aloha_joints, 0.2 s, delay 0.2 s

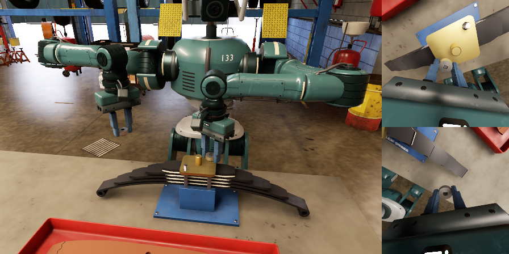R joints 113 63 -98 129 -74 93 -161, 335 -228 214, 0 0 -100, 73 -68 0, 30. L joints 96 24 -91 115 -84 89 -124, 351 35 160, 0 0 -100, -58 -81 0, 31. Torso joints 406. Base. Camera 934 64 540, -88 -13 -45, -15 99 0
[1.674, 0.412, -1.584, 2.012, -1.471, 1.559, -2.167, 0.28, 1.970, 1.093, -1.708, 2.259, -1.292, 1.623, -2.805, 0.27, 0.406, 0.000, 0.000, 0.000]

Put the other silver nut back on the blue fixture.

[1.665, 0.415, -1.572, 2.010, -1.476, 1.565, -2.631, 0.17, 1.972, 1.092, -1.707, 2.258, -1.289, 1.625, -2.804, 0.16, 0.405, 0.000, 0.000, 0.000]
